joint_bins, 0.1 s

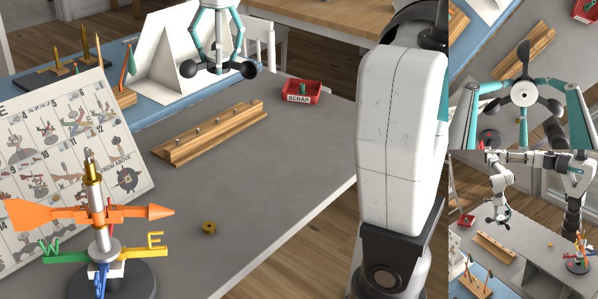R joints 107 61 -92 118 99 -95 -130, 532 -290 975, 1 0 -100, -99 -11 -1, 50, tips 0 -30 199, 28 17 199, -26 16 199. Torso joints 299. Base. Camera -71 625 1462, 45 -70 -55, -84 -54 0

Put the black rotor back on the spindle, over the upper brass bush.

130 120 131 130 133 127 131 50 128 128 128 128 128 128 128 128 128 129 128 128 128
